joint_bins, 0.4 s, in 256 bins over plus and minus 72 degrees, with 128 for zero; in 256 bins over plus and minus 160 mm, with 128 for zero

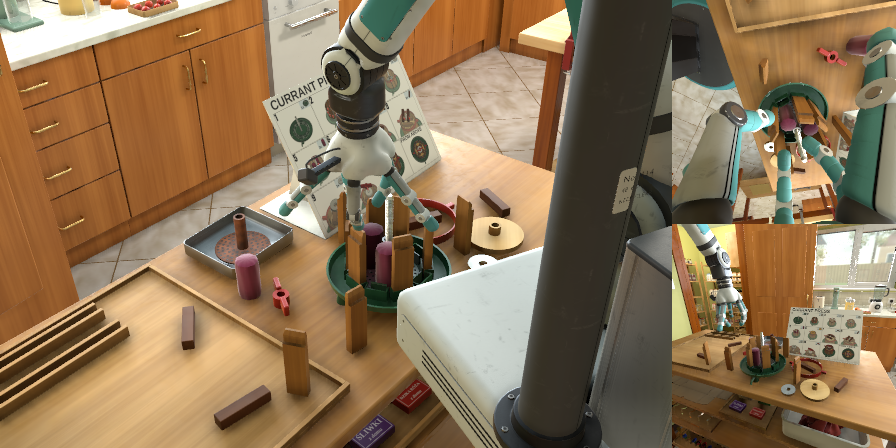R joints -18 15 127 -12 34 64, 475 108 243, 11 -8 -99, 80 -59 14, 46, tips 0 -32 146, 113 -37 129, 19 25 146, -18 25 147, -111 -36 131. Torso joints 830. Base. Camera -372 504 847, 77 -32 -56, -40 -92 -3

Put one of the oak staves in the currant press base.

105 132 129 139 127 146 54 128 131 129 128 128 128 127 126 128 129 127 128 128 128 128 128 128 128 128
